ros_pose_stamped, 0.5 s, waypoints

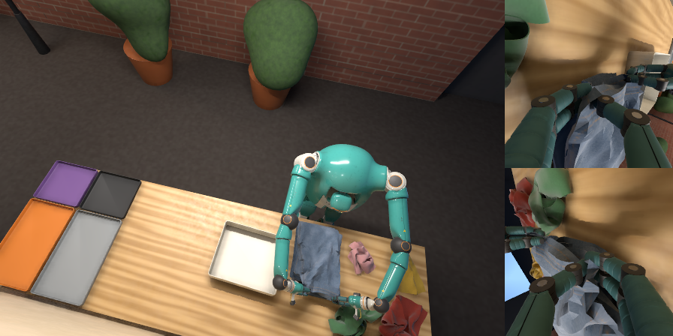R 621 -87 894, -4 71 -70, 8 -70 -71, 0, tips 0 -5 146, 12 3 146, -12 4 148. L 623 63 901, 2 -70 -71, -3 -71 70, 0, tips 0 8 146, 12 -5 146, -12 -8 147. Base. Camera 833 -421 2483, -48 -6 -87, -22 97 5
right_pose: {position: {x: 0.6212, y: -0.0874, z: 0.8941}, orientation: {x: -0.922, y: -0.046, z: 0.003, w: 0.385}}
right_gripper: {position: 0.0000}
right_thumb: {thumb_x: 0.0000, thumb_y: -0.0055, thumb_z: 0.1456}
right_index: {index_x: 0.0115, index_y: 0.0031, index_z: 0.1460}
right_middle: {middle_x: -0.0115, middle_y: 0.0043, middle_z: 0.1480}
left_pose: {position: {x: 0.6232, y: 0.0630, z: 0.9008}, orientation: {x: 0.924, y: -0.009, z: 0.014, w: 0.381}}
left_gripper: {position: 0.0000}
left_thumb: {thumb_x: 0.0000, thumb_y: 0.0076, thumb_z: 0.1461}
left_index: {index_x: 0.0115, index_y: -0.0046, index_z: 0.1465}
left_middle: {middle_x: -0.0115, middle_y: -0.0079, middle_z: 0.1473}
base: {forward: 0.0000, left: 0.0000, turn_left: 0.000}

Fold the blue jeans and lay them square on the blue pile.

right_pose: {position: {x: 0.6182, y: -0.0844, z: 0.8912}, orientation: {x: -0.923, y: -0.054, z: 0.006, w: 0.381}}
right_thumb: {thumb_x: 0.0000, thumb_y: 0.0135, thumb_z: 0.1336}
right_index: {index_x: 0.0115, index_y: -0.0089, index_z: 0.1390}
right_middle: {middle_x: -0.0115, middle_y: -0.0127, middle_z: 0.1385}
left_pose: {position: {x: 0.6193, y: 0.0639, z: 0.8996}, orientation: {x: 0.923, y: -0.008, z: 0.014, w: 0.384}}
left_thumb: {thumb_x: 0.0000, thumb_y: -0.0208, thumb_z: 0.1285}
left_index: {index_x: 0.0115, index_y: 0.0154, index_z: 0.1350}
left_middle: {middle_x: -0.0115, middle_y: 0.0151, middle_z: 0.1348}
base: {forward: -0.0001, left: 0.0001, turn_left: 0.000}
